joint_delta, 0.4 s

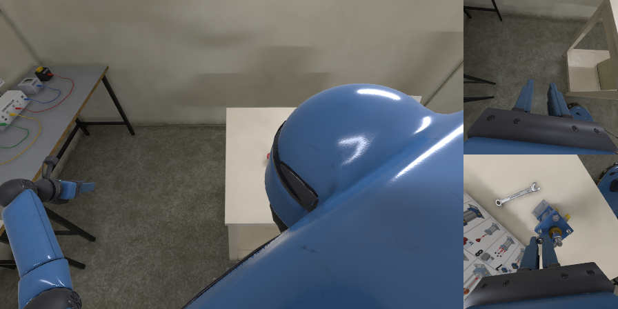R joints 93 49 50 0 -99 -101, 43 -831 198, 0 0 -100, -13 99 0, 12. L joints -10 40 60 26 -77 132, 721 9 208, 31 -48 -82, -84 -54 0, 30. Torso joints 842. Base. Head -48 52. Camera 79 -57 877, 41 -46 -79, -74 -67 0

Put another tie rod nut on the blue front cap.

R502500482500518500488 L500498504499499501500 B500500500 E500500
